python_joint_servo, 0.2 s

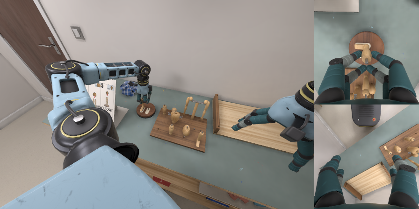R joints 92 11 -65 92 93 -115 -8, 411 7 325, 0 0 -100, 0 100 0, 112, tips 19 -66 131, 19 66 131, -19 66 131, -19 -66 131. L joints 87 95 -100 97 -91 77 36, 373 528 94, -1 0 -100, 83 55 -1, 17, tips 19 16 131, 19 -17 131, -19 -7 128, -19 7 128. Torso joints 705. Base. Head 52 46. Camera 103 66 607, 43 55 -72, 78 -62 0
right.servo_j([1.608, 0.192, -1.135, 1.605, 1.625, -2.012, -0.138])
right.gripper.move(0.112)
right.move_thumb(0.019, -0.066, 0.131)
right.move_index(0.019, 0.066, 0.131)
right.move_middle(-0.019, 0.066, 0.131)
right.move_ring(-0.019, -0.066, 0.131)
left.servo_j([1.518, 1.652, -1.754, 1.694, -1.594, 1.340, 0.628])
left.gripper.move(0.017)
left.move_thumb(0.019, 0.016, 0.131)
left.move_index(0.019, -0.017, 0.131)
left.move_middle(-0.019, -0.007, 0.128)
left.move_ring(-0.019, 0.007, 0.128)
torso.move(0.705)
base.move(0.000, 0.000, 0.000)
head.move(0.900, 0.798)

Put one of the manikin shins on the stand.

left.servo_j([1.509, 1.649, -1.761, 1.688, -1.594, 1.324, 0.626])
left.gripper.move(0.002)
left.move_thumb(0.019, 0.009, 0.128)
left.move_index(0.019, -0.006, 0.127)
left.move_middle(-0.019, -0.006, 0.128)
left.move_ring(-0.019, 0.006, 0.127)
head.move(0.899, 0.798)
